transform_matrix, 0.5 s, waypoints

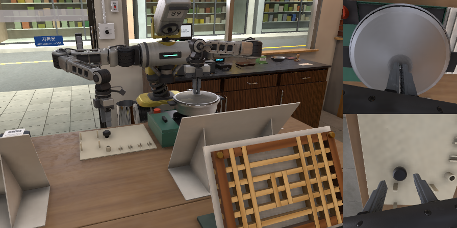R 277 -362 76, 0 0 -100, 97 26 0, 54. L 332 54 194, 0 0 -100, 18 98 0, 5. Base. Camera 1477 -443 564, -89 29 -36, 31 95 -1
right matrix: -0.255 0.967 -0.003 0.277 0.967 0.255 -0.001 -0.362 0.000 -0.003 -1.000 0.076; gripper: 0.054
left matrix: -0.984 0.179 0.000 0.332 0.179 0.984 0.004 0.054 0.001 0.003 -1.000 0.194; gripper: 0.005
base: 0.000 0.000 0.000

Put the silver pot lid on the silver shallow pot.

left matrix: -0.984 0.179 -0.001 0.332 0.179 0.984 0.004 0.054 0.002 0.004 -1.000 0.190; gripper: 0.000
